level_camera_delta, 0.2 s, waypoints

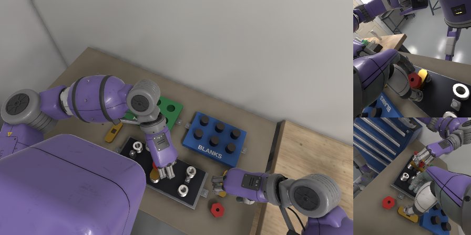R 181 588 95, 0 100 0, -91 0 41, 45, tips 15 17 125, 23 77 125, 6 77 125, -10 40 66. L -10 608 182, 0 100 0, -49 0 87, 52, tips 15 -13 124, 24 -79 125, 6 -80 125, -10 -40 66. Camera 709, 6 87 48, 100 -7 0

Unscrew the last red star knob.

R500500500500500500501t500500500i500500500m500500500r500500500 L500501500500562501499t500500500i500500500m500500500r500500500
